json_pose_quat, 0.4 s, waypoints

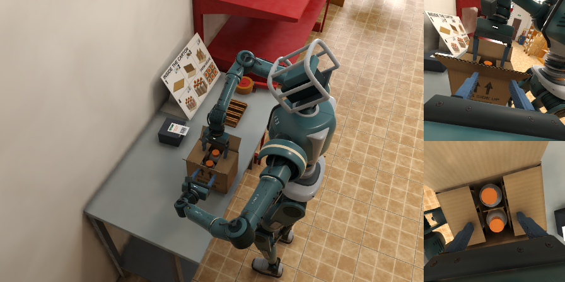R 367 111 1035, 1 14 -99, 100 -4 0, 95. L 349 254 1058, -3 -98 -21, -100 3 -1, 66. Base. Camera -48 1089 2432, 25 -58 -78, -92 -39 -1
{"right": {"position": [0.367, 0.111, 1.035], "rotation": [0.048, -0.719, -0.691, -0.053], "gripper": 0.095}, "left": {"position": [0.349, 0.254, 1.058], "rotation": [0.451, 0.539, -0.560, 0.439], "gripper": 0.066}, "base": [0.000, 0.000, 0.000]}

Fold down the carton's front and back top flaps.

{"right": {"position": [0.366, 0.110, 1.032], "rotation": [0.047, -0.718, -0.692, -0.051]}, "left": {"position": [0.349, 0.245, 1.064], "rotation": [0.450, 0.539, -0.561, 0.438]}}
